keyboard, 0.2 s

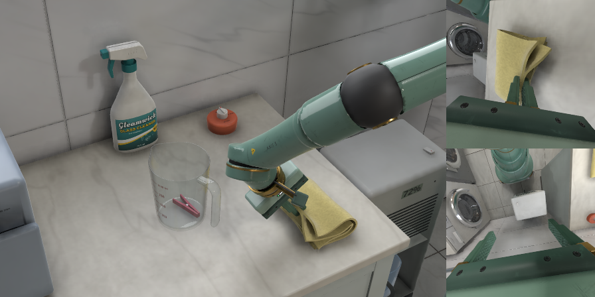R 551 545 1288, 0 100 0, -87 0 -49, 110. L 161 908 930, 51 81 29, -71 58 -40, 7. Camera 1750, 1 63 78, 100 -1 0

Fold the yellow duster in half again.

L> d2 f3 s1 q1 j1
